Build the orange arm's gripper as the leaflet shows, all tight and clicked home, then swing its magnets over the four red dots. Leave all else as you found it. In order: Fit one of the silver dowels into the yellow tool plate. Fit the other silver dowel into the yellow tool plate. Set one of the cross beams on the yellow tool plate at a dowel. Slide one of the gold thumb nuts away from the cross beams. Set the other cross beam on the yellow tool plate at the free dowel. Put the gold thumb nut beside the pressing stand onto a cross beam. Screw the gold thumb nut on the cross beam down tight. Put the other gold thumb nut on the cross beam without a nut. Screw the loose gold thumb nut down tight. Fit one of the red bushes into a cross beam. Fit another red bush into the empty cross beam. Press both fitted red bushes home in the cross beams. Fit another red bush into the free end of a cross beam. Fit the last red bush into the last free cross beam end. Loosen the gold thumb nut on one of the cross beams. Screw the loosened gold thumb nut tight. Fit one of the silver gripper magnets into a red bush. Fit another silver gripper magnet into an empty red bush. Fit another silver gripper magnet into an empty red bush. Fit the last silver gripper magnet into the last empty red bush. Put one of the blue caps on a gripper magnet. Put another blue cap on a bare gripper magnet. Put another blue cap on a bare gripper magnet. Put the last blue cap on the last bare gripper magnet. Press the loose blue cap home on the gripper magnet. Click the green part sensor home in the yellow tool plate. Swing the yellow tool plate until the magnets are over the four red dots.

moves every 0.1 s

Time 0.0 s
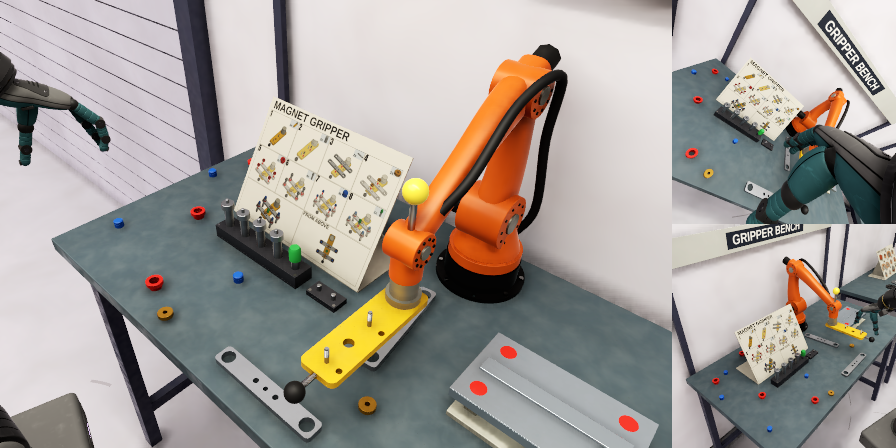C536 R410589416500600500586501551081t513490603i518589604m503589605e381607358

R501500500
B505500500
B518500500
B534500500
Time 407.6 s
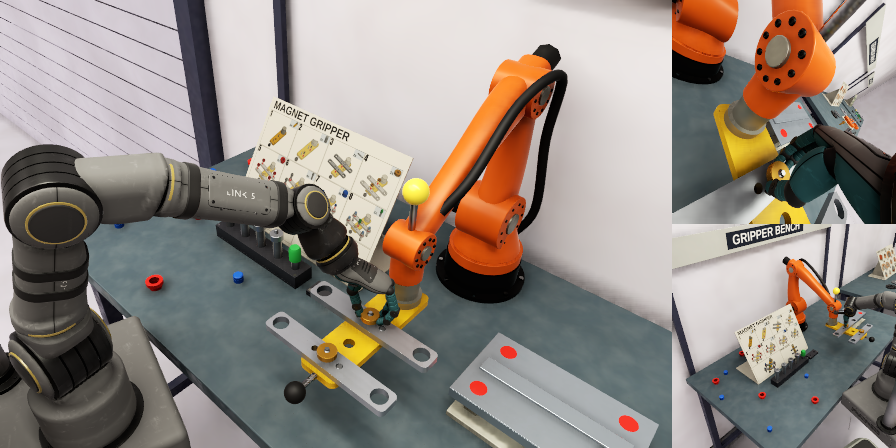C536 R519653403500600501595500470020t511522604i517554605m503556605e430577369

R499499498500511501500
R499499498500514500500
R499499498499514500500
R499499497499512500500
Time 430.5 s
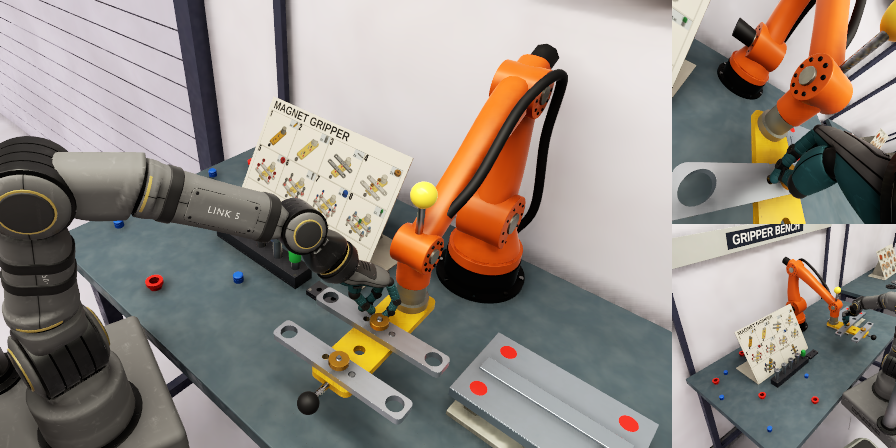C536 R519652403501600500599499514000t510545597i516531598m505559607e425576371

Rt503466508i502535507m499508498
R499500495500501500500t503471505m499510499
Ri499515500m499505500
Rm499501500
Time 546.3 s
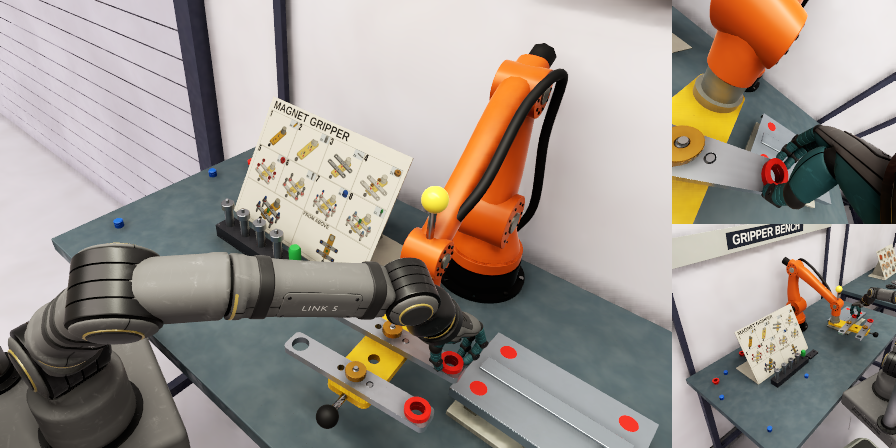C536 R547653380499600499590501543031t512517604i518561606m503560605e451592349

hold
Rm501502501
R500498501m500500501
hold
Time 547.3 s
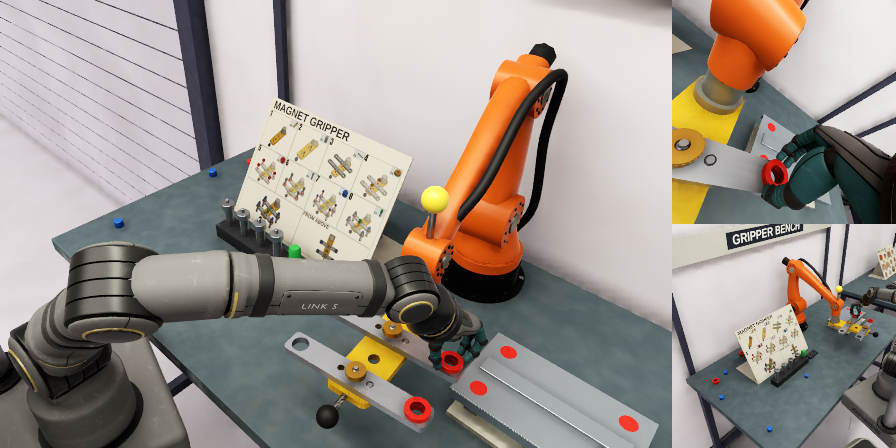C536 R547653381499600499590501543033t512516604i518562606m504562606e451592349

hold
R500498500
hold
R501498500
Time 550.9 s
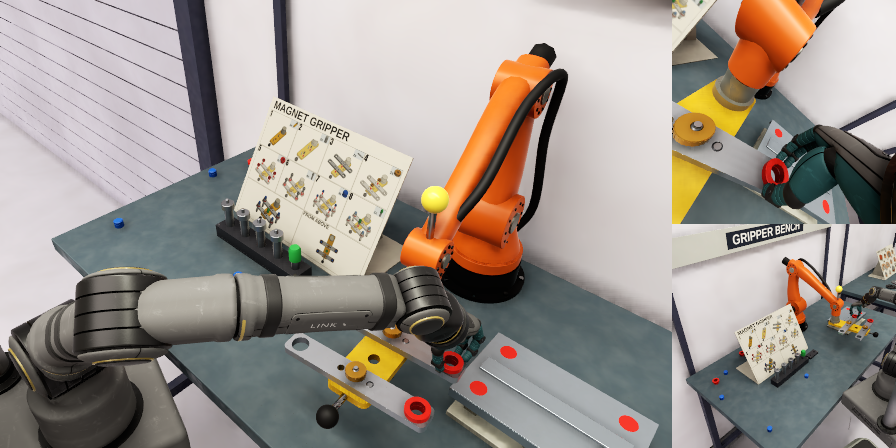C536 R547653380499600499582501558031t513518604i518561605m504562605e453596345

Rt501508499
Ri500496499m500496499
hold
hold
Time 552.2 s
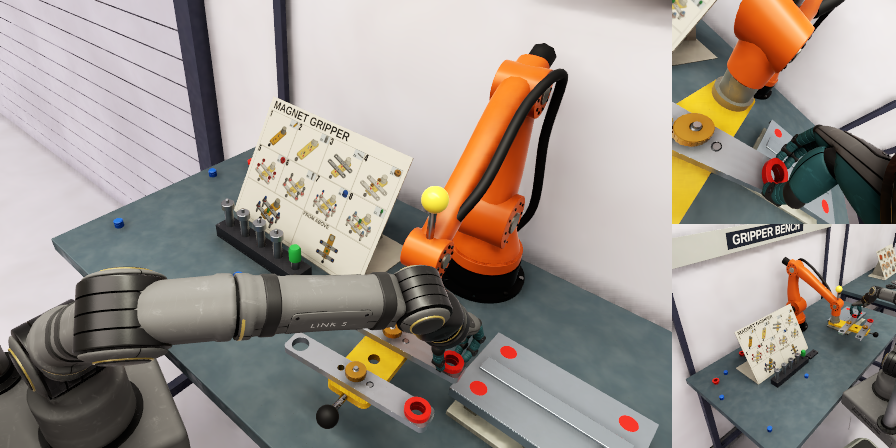C536 R547653380499600499582501558030t513518604i518561605m503561605e453596345

hold
hold
hold
hold
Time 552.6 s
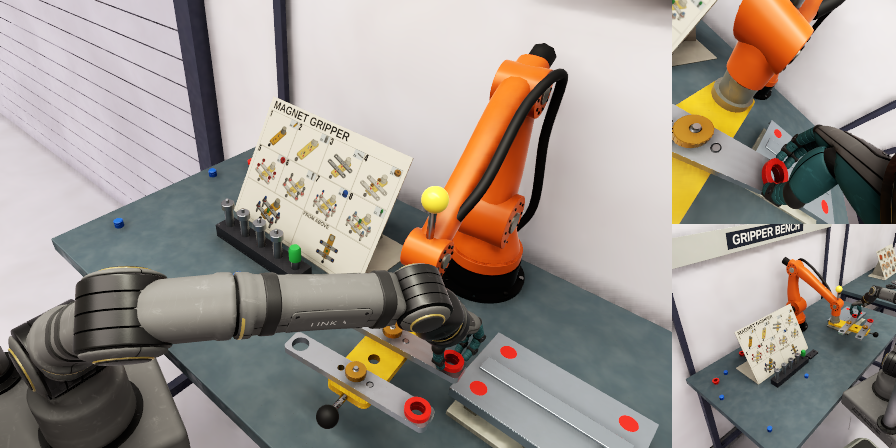C536 R547652380499600499582501558030t513518604i518560605m503561605e453596345

hold
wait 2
R501499500
R501498500
R501497501
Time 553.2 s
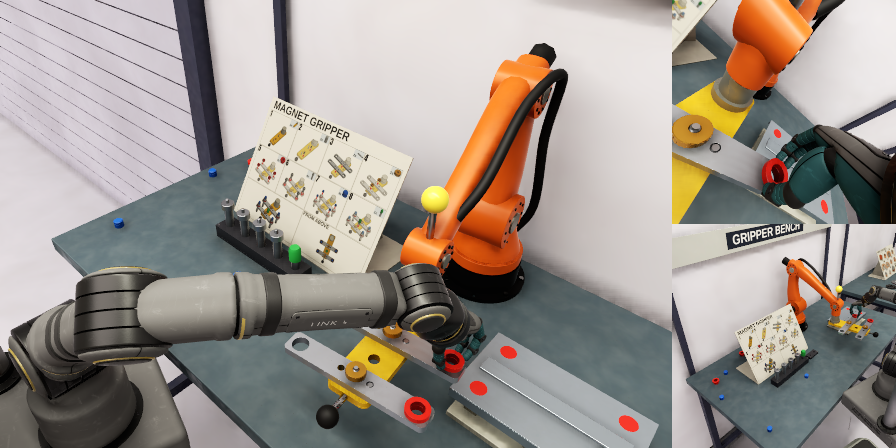C536 R547652380499600499582501558030t513518604i518560605m503561605e453596345

R501497501
R500497501
hold
hold
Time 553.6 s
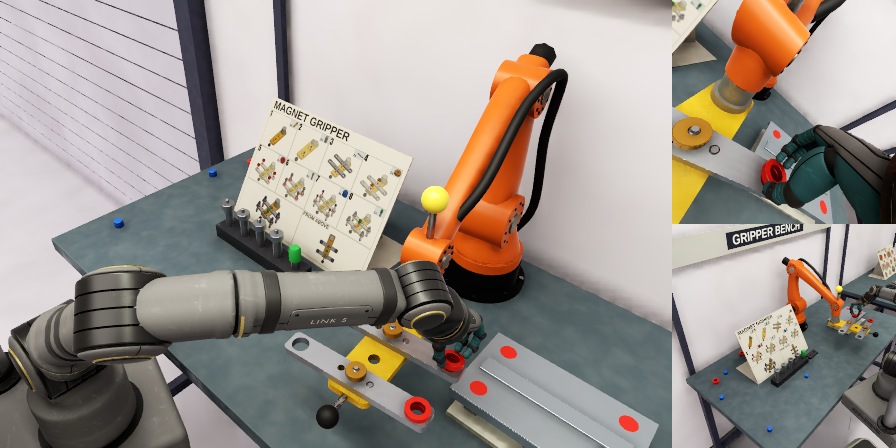C536 R547651380499600499582501558027t513520604i518559604m503560605e453595345

Rt500503500
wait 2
Rm500499500
Rt500504499
Rt500503499
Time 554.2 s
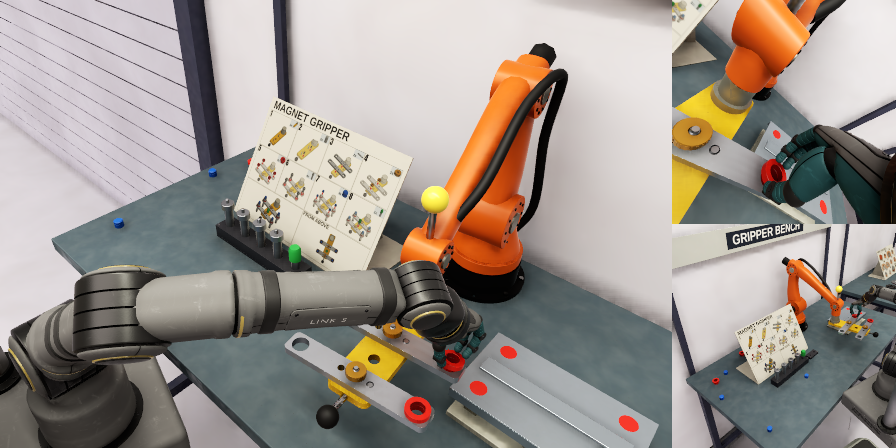C536 R547651380499600499582501558026t513520604i518558604m504560605e453595345

Rt500502500i500500501
Rt500501500i500501501
hold
Rt500501500
hold
R500501500
R500502500t500501500
R500503500
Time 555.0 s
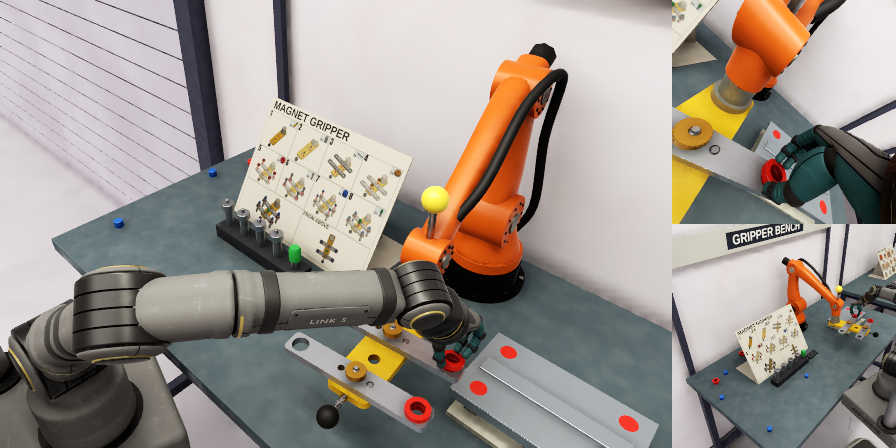C536 R547651380499600499582501558027t513519605i518558605m503560605e453595345

R500505500
Rm500501500
R500505500
R500505500
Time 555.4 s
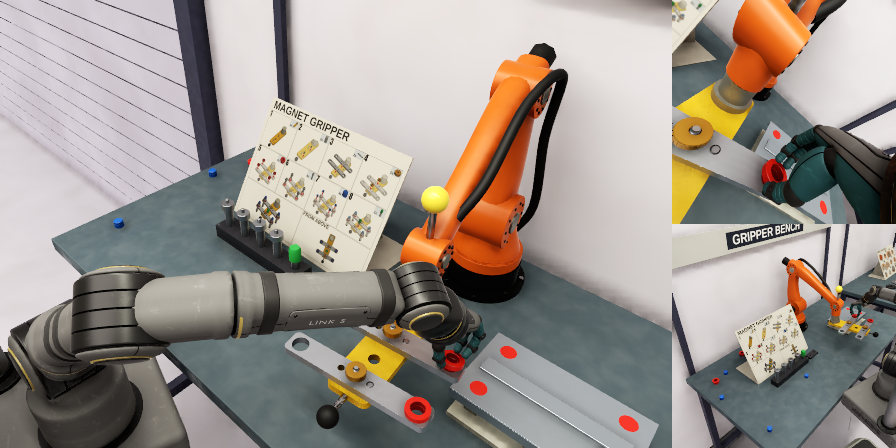C536 R547651380500600499582501558027t513519605i518558605m503560605e453595345

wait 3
R501505499t500501500
Rt500501500i500500501
Rt500499500i500501500m500501500
Rt500498500i500502500m500502500
Rt500497500i500504500m500503500
R500505500t500496500i500505500m500504500
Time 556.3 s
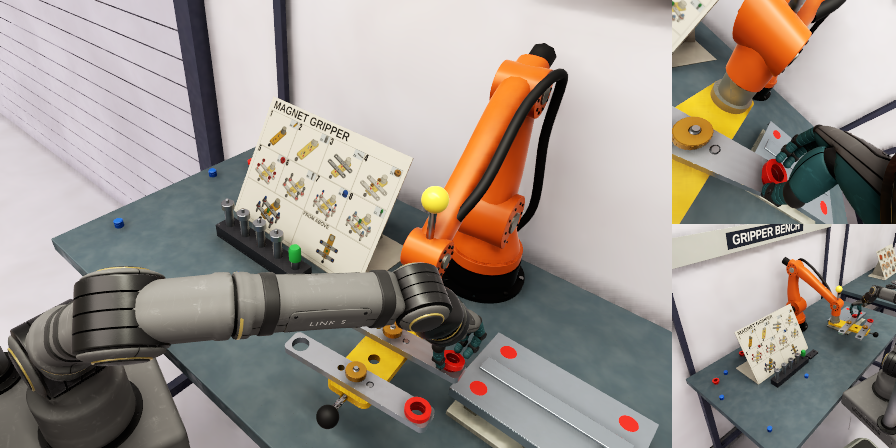C536 R547652380500600500582501558030t513517605i518558604m503562605e453596345

Rt500493500i500510501m500506500
Ri500511501m500504500
Ri500508500
Ri500502500
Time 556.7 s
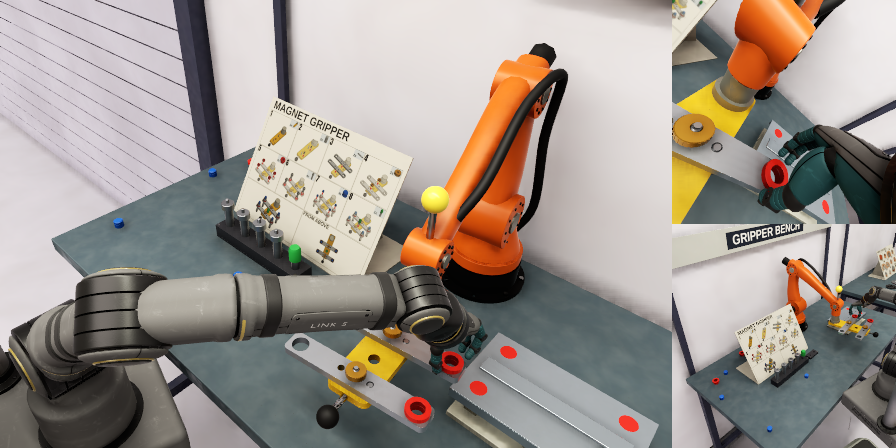C536 R547653380499600499582501558045t513511605i518570605m503567605e453596345

Ri500499500
hold
Ri500498500
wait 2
R500498500500501500500
R500497500500502500500
R500494499500504500500
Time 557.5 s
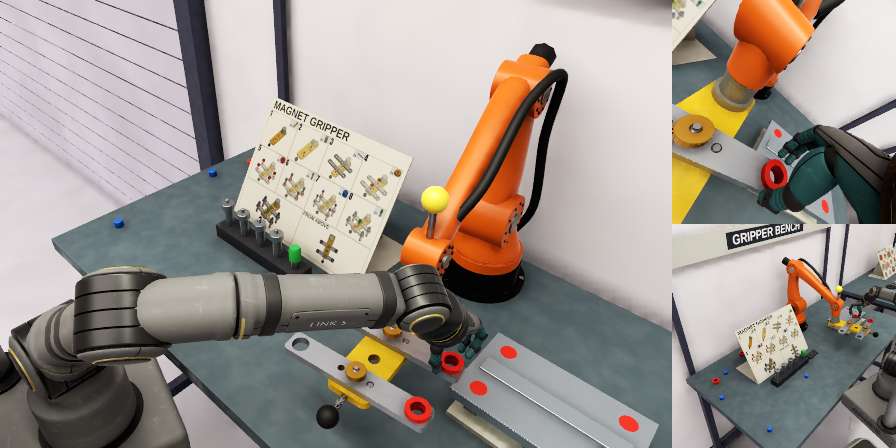C536 R547652380499600499582501557044t513511605i518568605m503567605e453595345

R500493499500505500500
R500493499500505500500
R500494500500504500500
R500496500500503500500
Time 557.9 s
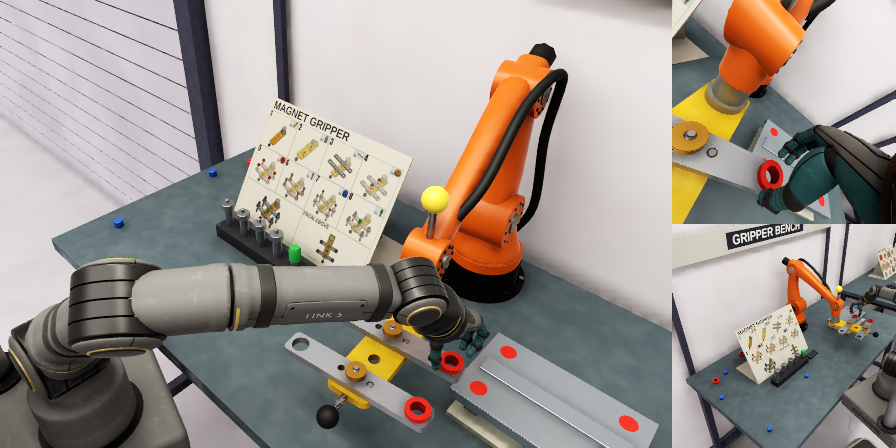C536 R547650380499600499585501553044t513511605i518568605m503567605e452594346

R500497500
R500498500500502500500
hold
hold
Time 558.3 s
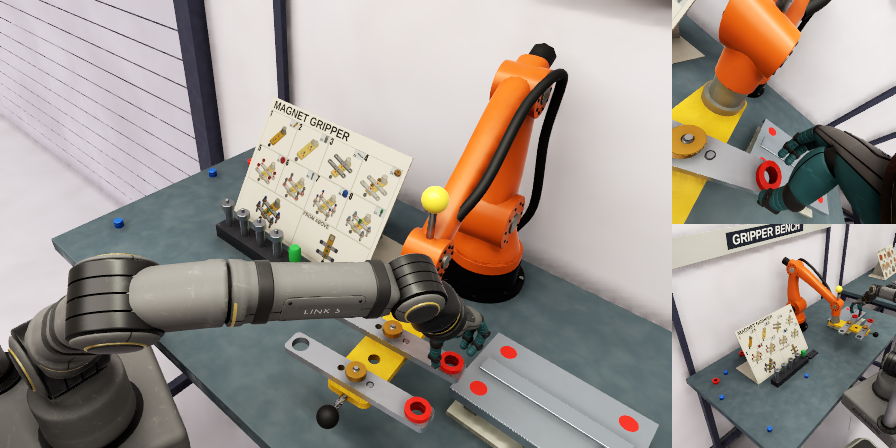C536 R547649380499600499586501551044t513511605i518568605m503567605e451593347

hold
Rt500503500i500497500m500498500
Rt500508500i500492500m500492500
Rt500512500i500488500m500489500
Rt500512500i500488500m500489500
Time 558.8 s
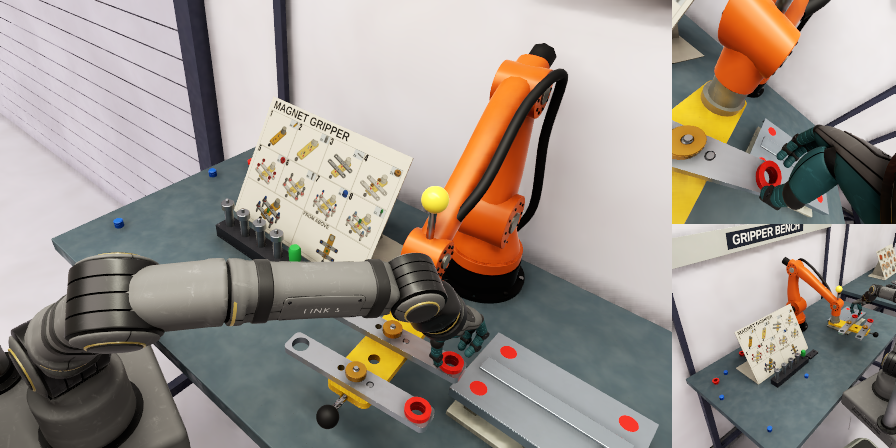C536 R547649380499600499586501550032t513516605i518561605m503561605e451593347

Rt500503499i500498500m500499500
Rt501513497i499492498m500496499
Rt500503500i500497500m500497500
Rt500508498i500494498m500497499
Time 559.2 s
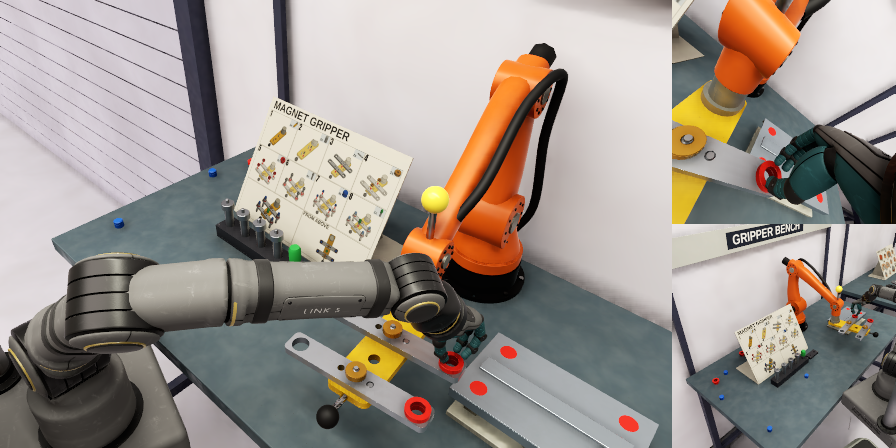C536 R547649380499600499586501550014t514527603i517552604m503555605e451593347

Rt501516494i500488496m500494498
Rt499499500i500501500m500501500
Rt500507498i500496499m500497499
Rt499490504i500507503m500501502
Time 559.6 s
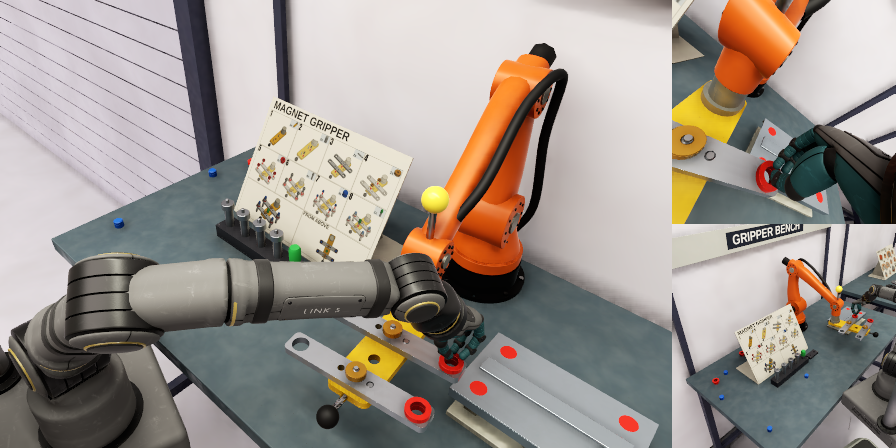C536 R547649380499600499586501550005t513533602i518548604m503553604e451593347

Rt500500501i500500501m500500501
Rt500493503i500505502
Rt500496501
hold
hold
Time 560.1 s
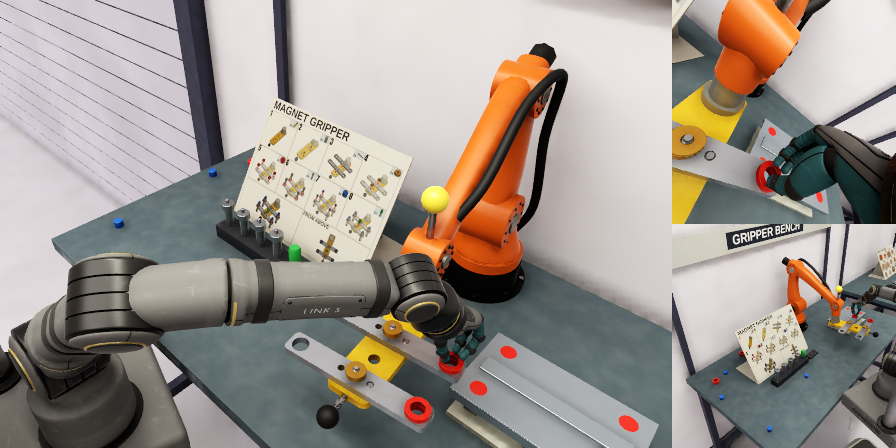C536 R547649380499600499586501550013t513527604i518552605m503553605e451593347

hold
R500501500
R500502500
R500504500
R500505500
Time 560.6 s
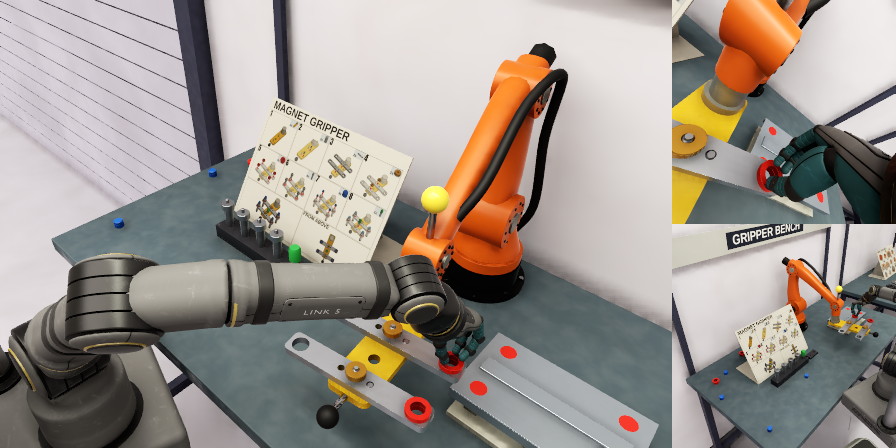C536 R547650380499600499586501550014t513526604i518553605m503553605e451593347

R500505501
R500505501
R500505501
R500506501
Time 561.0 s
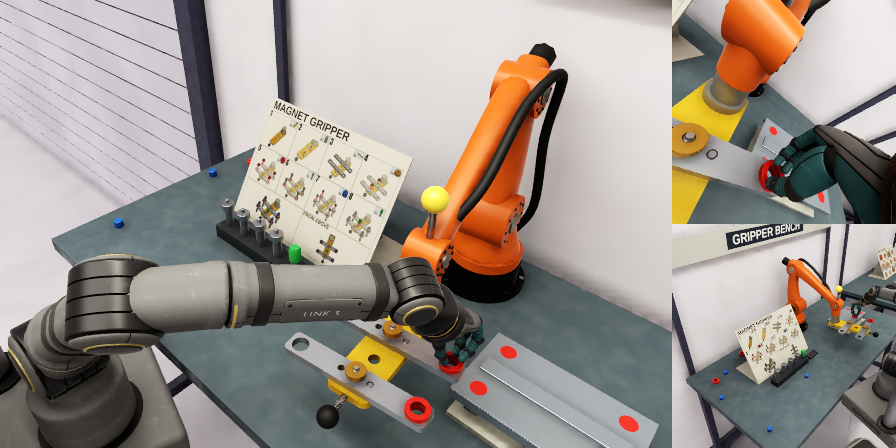C536 R547651380499600500586501550014t513526604i518553605m503552605e451593347

R500507500
R500507500
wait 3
R500508500
hold
R500508499
hold
R501508499
hold
hold
R501509500
hold
R501510500
hold
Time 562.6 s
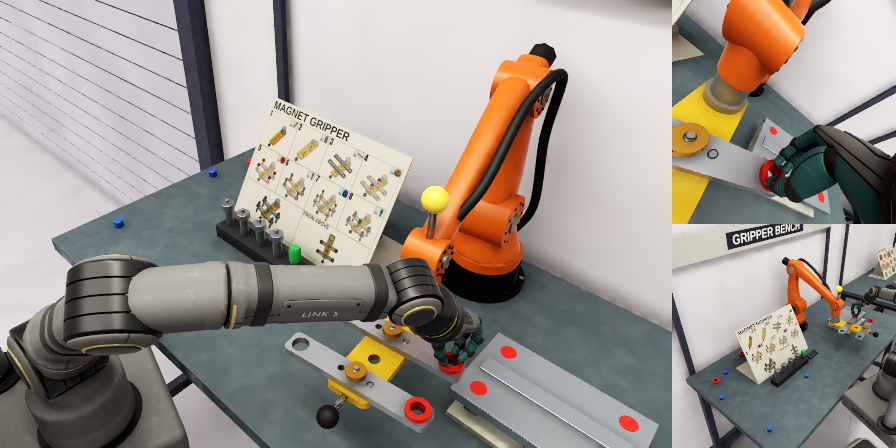C536 R547651380500600500586500550013t513526604i518553605m503552605e451593346

R501511500m500501501
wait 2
R501509499
R501506499
R501504499
R501501500
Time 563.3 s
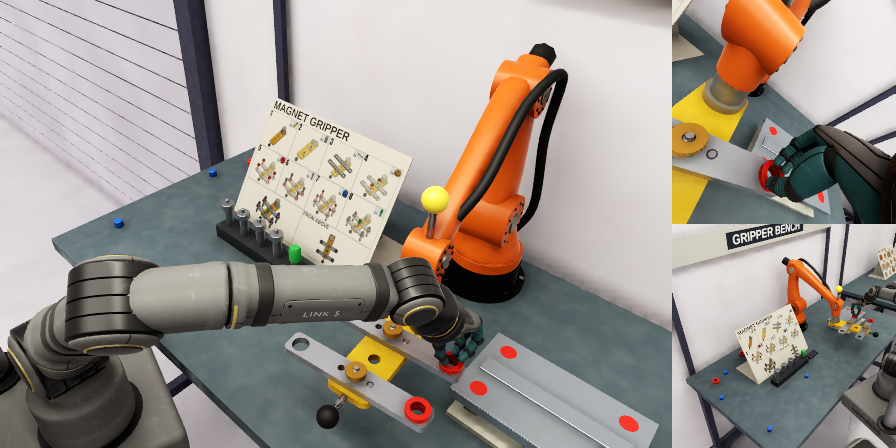C536 R547651380499600499586501550014t513526604i518553605m503552605e452594347

R501499500
R501497500
R501496500
R501495500
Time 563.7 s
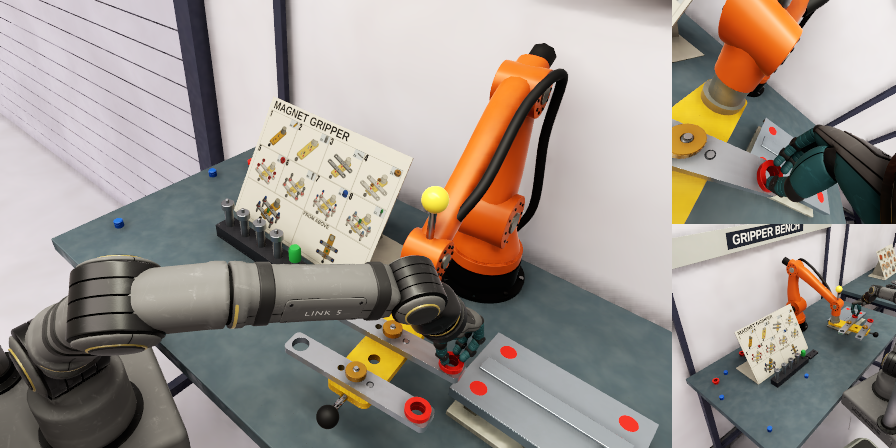C536 R547650380499600499586501550014t513526604i518553606m503553605e452593347

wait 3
R500500501
hold
hold
Rt500494500i500505500m500505500
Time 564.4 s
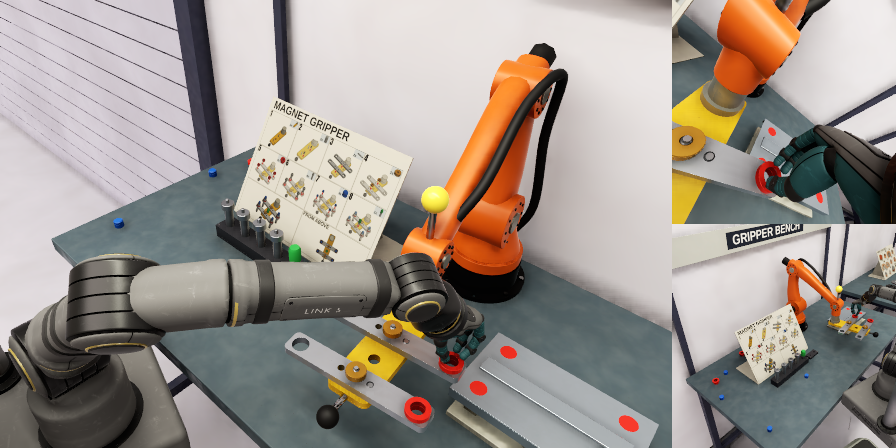C536 R547650380499600499586501550014t513526604i518553606m503553605e451593347

Rt500489500i500511500m500511500
Rt500484500i500515500m500515500
Rt500488500
hold
